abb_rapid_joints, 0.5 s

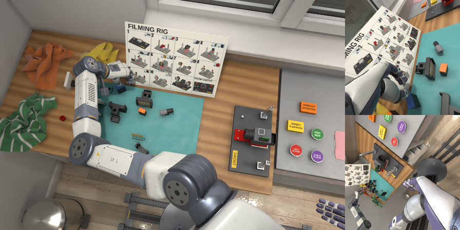R joints 39 65 -60 111 -58 65 -100, 365 -130 278, -47 88 4, 19 15 -97, 96, tips 15 -12 123, 21 106 124, 4 106 125, -13 107 122, -28 104 102. L joints -43 47 56 64 99 -71 -80, 189 717 119, 1 -1 -100, -97 23 -1, 17, tips 15 -31 125, 24 -62 126, 6 -62 125, -10 -40 66, -22 -39 60. Torso joints 902. Base. Camera 15 219 1139, 21 23 -95, 74 -68 0
T_ROB_R: MoveAbsJ [39.1,64.5,-59.6,111.2,-57.9,64.9,-99.8], vmax, fine, tool0;
T_ROB_R: g_MoveTo 96.0;
T_ROB_R: Set_thumb [15.0,-12.0,123.1];
T_ROB_R: Set_index [21.1,105.7,124.2];
T_ROB_R: Set_middle [4.0,106.2,125.3];
T_ROB_R: Set_ring [-12.5,106.7,121.6];
T_ROB_R: Set_little [-28.1,104.4,102.2];
T_ROB_L: MoveAbsJ [-42.8,47.1,55.6,64.5,98.8,-70.6,-79.6], vmax, fine, tool0;
T_ROB_L: g_MoveTo 16.6;
T_ROB_L: Set_thumb [15.1,-30.7,124.7];
T_ROB_L: Set_index [23.8,-62.5,125.5];
T_ROB_L: Set_middle [6.0,-62.1,125.1];
T_ROB_L: Set_ring [-10.2,-40.2,66.3];
T_ROB_L: Set_little [-21.7,-38.6,59.9];
Set_torso [901.8];
Set_base [0.0,0.0,0.0];

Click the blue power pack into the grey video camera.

T_ROB_L: MoveAbsJ [-35.5,51.8,51.5,47.8,99.9,-74.0,-91.7], vmax, fine, tool0;
T_ROB_L: g_MoveTo 16.9;
T_ROB_L: Set_thumb [14.7,-30.1,124.8];
T_ROB_L: Set_middle [6.0,-62.9,125.1];
T_ROB_L: Set_little [-21.3,-39.1,59.6];
Set_base [0.0,-0.1,0.0];
